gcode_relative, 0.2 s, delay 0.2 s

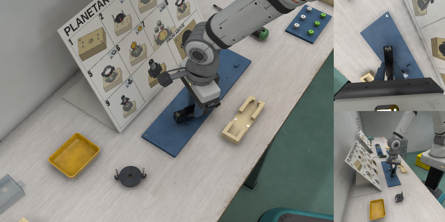R 533 -132 53, 1 0 -100, 59 -81 1, 22. Base. Camera 529 542 955, 6 -58 -81, -99 -15 3

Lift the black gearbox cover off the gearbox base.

G91 G1 X-0.1 Y-0.3 Z-4.4 A0.2 B0.1 C-3.6 S0.0
